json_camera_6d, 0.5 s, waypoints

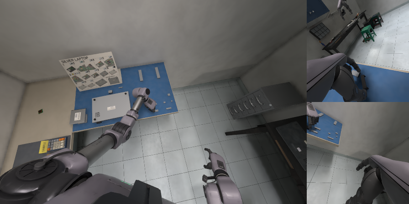R 336 354 647, 0 36 93, 32 -88 34, 56, tips 15 -2 124, 25 95 126, 5 44 74, -11 40 66, -27 38 60. L -24 64 916, 1 37 93, -87 -45 19, 32, tips 15 -14 124, 23 -79 125, 5 -44 74, -11 -40 66, -27 -38 60. Base. Head 19 69. Camera 1710, 0 -36 -93
{"right": {"position": [0.336, 0.354, 0.647], "rotation": [-0.947, -0.300, 0.117, 0.323, -0.882, 0.343], "gripper": 0.056, "thumb": [0.015, -0.002, 0.124], "index": [0.025, 0.095, 0.126], "middle": [0.005, 0.044, 0.074], "ring": [-0.011, 0.040, 0.066], "little": [-0.027, 0.038, 0.060]}, "left": {"position": [-0.024, 0.064, 0.916], "rotation": [-0.486, 0.813, -0.322, -0.874, -0.446, 0.193], "gripper": 0.032, "thumb": [0.015, -0.014, 0.124], "index": [0.023, -0.079, 0.125], "middle": [0.005, -0.044, 0.074], "ring": [-0.011, -0.040, 0.066], "little": [-0.027, -0.038, 0.060]}, "base": [0.000, 0.000, 0.000], "head": [0.329, 1.199]}

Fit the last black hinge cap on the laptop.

{"right": {"position": [0.336, 0.354, 0.647], "rotation": [-0.947, -0.301, 0.117, 0.323, -0.882, 0.343], "gripper": 0.056, "thumb": [0.015, -0.001, 0.125], "index": [0.025, 0.095, 0.126], "middle": [0.005, 0.043, 0.074], "ring": [-0.011, 0.040, 0.066], "little": [-0.027, 0.038, 0.059]}, "left": {"position": [-0.025, 0.069, 0.930], "rotation": [-0.483, 0.816, -0.319, -0.876, -0.443, 0.191], "gripper": 0.031, "thumb": [0.015, -0.014, 0.125], "index": [0.024, -0.079, 0.125], "middle": [0.005, -0.044, 0.074], "ring": [-0.011, -0.040, 0.066], "little": [-0.027, -0.038, 0.060]}, "base": [0.000, 0.000, 0.000], "head": [0.329, 1.199]}
